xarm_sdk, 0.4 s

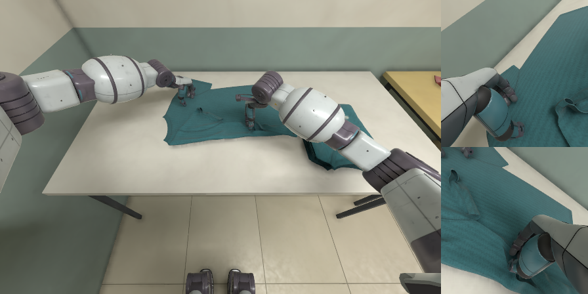R 723 -141 827, -29 -1 -96, 96 0 -29, 10, tips 21 43 153, 30 73 154, 6 73 154. L 907 181 826, 3 -1 -100, -91 41 -3, 50, tips 22 -22 153, 30 -93 155, 6 -93 154. Base. Head 0 56. Camera 184 0 1437, 56 0 -83, 0 -100 0
right.set_servo_cartesian([722.7, -141.0, 827.3, -163.1, 0.3, 90.1])
right.set_gripper_position(71)
right.move_thumb(21.2, 42.8, 153.4)
right.move_index(29.8, 72.8, 154.4)
right.move_middle(5.7, 73.4, 154.1)
left.set_servo_cartesian([907.0, 181.0, 826.2, -178.2, -0.1, -114.3])
left.set_gripper_position(358)
left.move_thumb(21.9, -22.5, 152.8)
left.move_index(29.7, -92.9, 154.5)
left.move_middle(5.6, -93.0, 154.4)
base.move(0.0, 0.0, 0.0)
head.move(0.1, 56.2)

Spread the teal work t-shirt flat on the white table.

right.set_servo_cartesian([722.5, -140.9, 826.1, -163.0, 0.3, 90.1])
right.set_gripper_position(72)
right.move_thumb(21.2, 42.7, 153.5)
right.move_index(29.8, 73.7, 154.6)
right.move_middle(5.7, 73.4, 155.1)
left.set_servo_cartesian([906.4, 181.6, 821.5, -178.2, 0.0, -114.3])
left.set_gripper_position(361)
left.move_thumb(21.7, -22.5, 152.8)
left.move_index(29.7, -93.0, 154.5)
base.move(0.1, 0.0, 0.0)
head.move(0.2, 56.1)
